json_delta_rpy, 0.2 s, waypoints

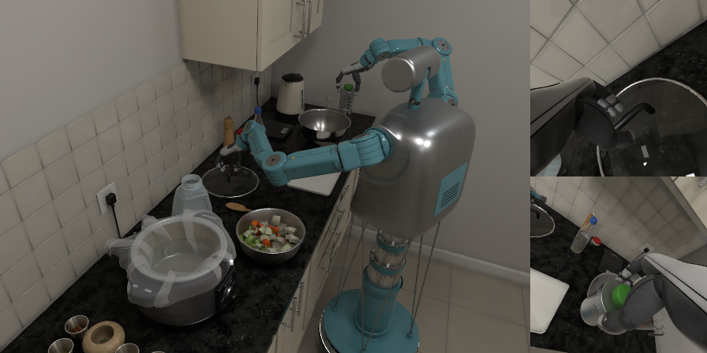R 432 -150 1261, 0 0 -100, 98 18 0, 59, tips 15 9 125, 22 82 125, 4 84 125. L 617 349 976, -1 0 -100, -73 -68 0, 39, tips 15 -21 124, 21 -74 125, 4 -76 125. Base. Camera -601 1288 1947, 61 -57 -55, -67 -74 3

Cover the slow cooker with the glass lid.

{"right": {"position": {"x": -0.3, "y": 0.1, "z": 0.9}, "grip": 0.46, "thumb": {"thumb_x": 2.6, "thumb_y": 42.1, "thumb_z": -10.0}, "index": {"index_x": -1.3, "index_y": -26.7, "index_z": -5.9}, "middle": {"middle_x": 1.3, "middle_y": -14.6, "middle_z": -3.0}}, "left": {"position": {"x": 0.0, "y": 0.0, "z": -8.0}, "rotation": {"roll": 0.0, "pitch": -0.2, "yaw": -0.1}, "grip": 0.39, "thumb": {"thumb_x": 0.0, "thumb_y": 3.0, "thumb_z": 1.0}, "index": {"index_x": 0.0, "index_y": -1.0, "index_z": 1.0}, "middle": {"middle_x": 0.0, "middle_y": 1.0, "middle_z": 1.0}}}
